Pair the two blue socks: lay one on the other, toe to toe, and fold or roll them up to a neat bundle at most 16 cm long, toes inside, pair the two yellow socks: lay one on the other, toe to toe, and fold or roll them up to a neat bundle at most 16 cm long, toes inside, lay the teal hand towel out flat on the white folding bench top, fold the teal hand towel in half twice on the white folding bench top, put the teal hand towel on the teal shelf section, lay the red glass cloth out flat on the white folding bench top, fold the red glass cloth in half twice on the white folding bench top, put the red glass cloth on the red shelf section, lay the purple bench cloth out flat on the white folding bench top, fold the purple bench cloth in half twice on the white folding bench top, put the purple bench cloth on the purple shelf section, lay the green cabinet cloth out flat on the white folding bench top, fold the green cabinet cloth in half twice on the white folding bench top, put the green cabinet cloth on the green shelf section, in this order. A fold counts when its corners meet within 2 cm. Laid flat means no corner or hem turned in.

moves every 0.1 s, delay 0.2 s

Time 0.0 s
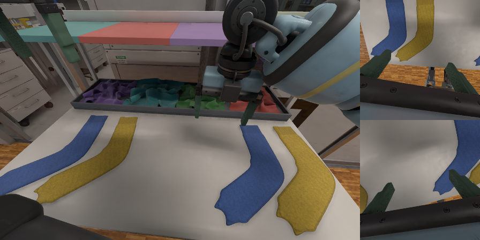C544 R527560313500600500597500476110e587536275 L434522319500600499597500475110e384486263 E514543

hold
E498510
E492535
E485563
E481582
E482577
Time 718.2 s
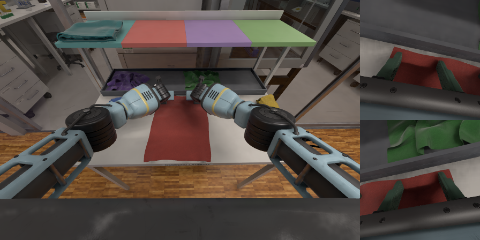C552 R523634401499572570600500501070e558571299 L478634401500573569600500500070e443571299 E500552

R500504500 L498505500
R500501500 L498503499
R500496499498500501500 L498498498
R501491497 L498493496
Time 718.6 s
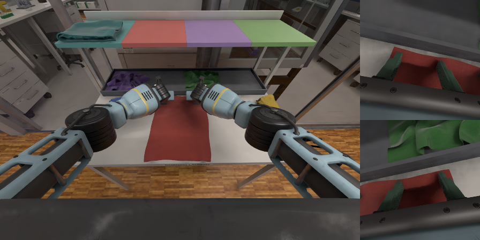C552 R523634401499571570600500501070e559571299 L478634401500573569600500500070e442571299 E500552

R501487496498501500500 L499488495499500499500
R500487494498500500500 L500487492498500499500
R501487489497500500500 L498488488497500500500e481489503
R502488483496500500500 L497487482497500500500
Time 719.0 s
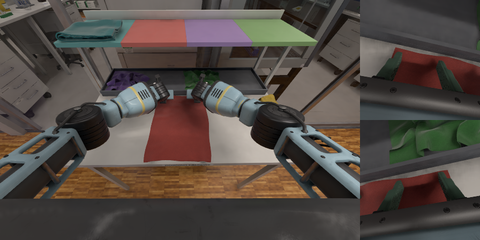C552 R523630399499573568600500501070e563569299 L478630399500573568600500501070e437569299 E500552

R504486474495500500500 L496486473496500500500
R505485466495500500500e536488499 L494486465495500500500
R506485459494500500500e537487497 L491485458493500500500
R506487454493500500500e534489494 L490486453492500500500
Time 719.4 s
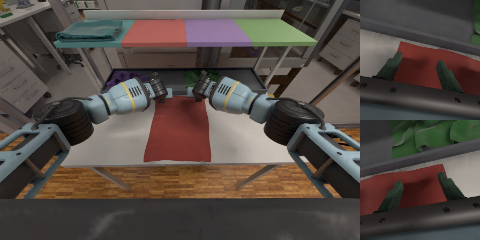C552 R524624392499576564600500501070e573565299 L477625391500576565600500501070e426565299 E500552

R506488451492500500500e532491493 L490486451492500500500
R506490450492500500500e529492492 L491489451492500500500
R506494451492500500500e525495492 L492494452492500500500
R506495455492500500497e521495493 L493495454492499500497
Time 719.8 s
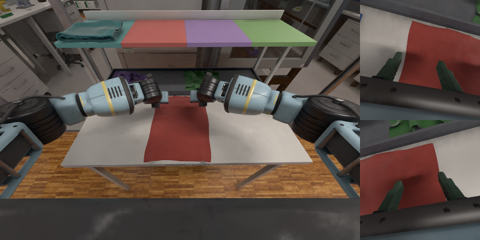C552 R526618373499582558600501501070e589560297 L473618372500582557600500501070e410561297 E500552

R505500457492500499500 L494501456492499500500
R503502457492500499496 L496503457493500500497e484499492
R502504454492500500500 L496504455492500500500e486499492
R503506452492500500497 L496506453492500500496e487501492
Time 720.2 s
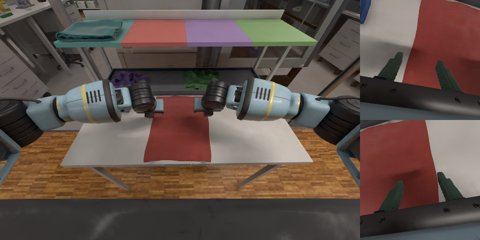C552 R529615353499587548600500501067e598558293 L469616352500588548600500501067e400559293 E500552

R503506451492500500500 L496507452492500500500e487503492
R503506452492500500497 L497507452491500500497e489504492
R502507454492500500500 L496507454491500500500e490505492
R503507458492500500496 L497506458493500500497e491504493
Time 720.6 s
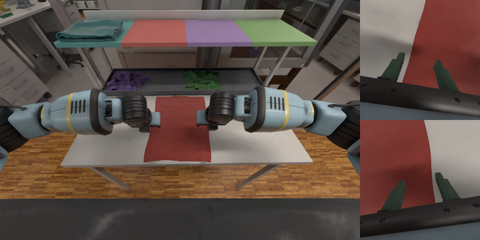C552 R530617333499592539600501501060e604559290 L468618332500592539600500501060e394560289 E500552

R502506464493500499500 L497506464494500500500
R502504470495500500497 L497505470495500500496
R501504479496500500500 L498504479496500500500
R501503486497500500500 L499503486497500500500
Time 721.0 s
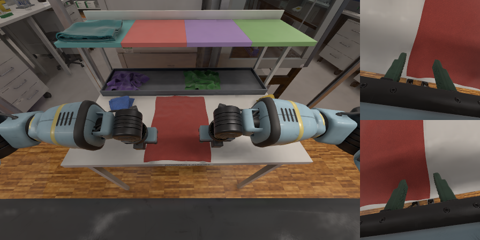C552 R531620315499596529600500501053e607561288 L466620314500596529600500501054e390562286 E500552

R500502493 L500502493
hold
hold
hold
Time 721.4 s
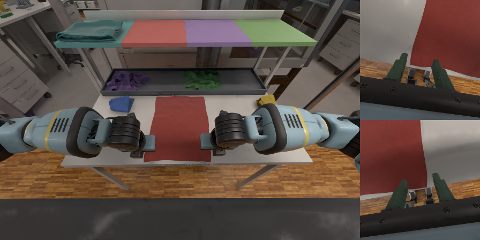C552 R531621308499597525600501501050e608563287 L466621307500597525600499501050e389563285 E500552

B496500501
B483501502
B468501504
B456501505
B453502505
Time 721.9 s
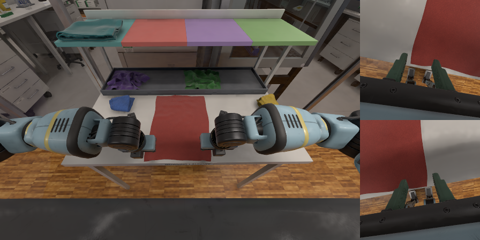C552 R531621308499597525600501501050e608562285 L466622307500597524600500501050e389563284 E500552

L500499499 B460502504
B475501503
hold
hold
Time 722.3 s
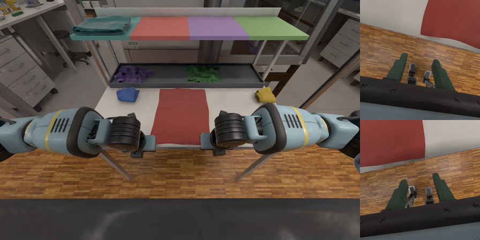C552 R531621309499597525600501501050e608563288 L466621308500597525600500501050e389563287 E500552

hold
hold
hold
hold
